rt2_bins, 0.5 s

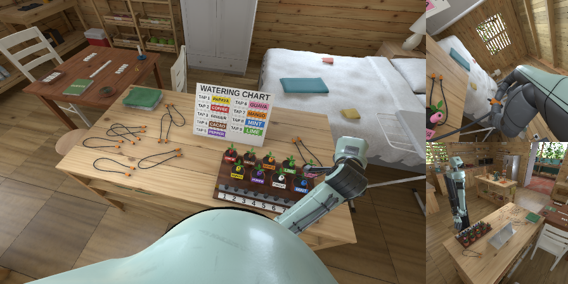R 564 -374 1083, 35 -47 -81, 87 -15 47, 0, tips 23 41 129, 26 67 131, 8 54 76, -13 52 67. Base. Camera 102 18 1628, 59 15 -79, 25 -97 0

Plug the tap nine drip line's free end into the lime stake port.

0 133 155 141 76 138 172 255 128 128 128 128 128 128 128 128 128 128 128 128 128 128 128
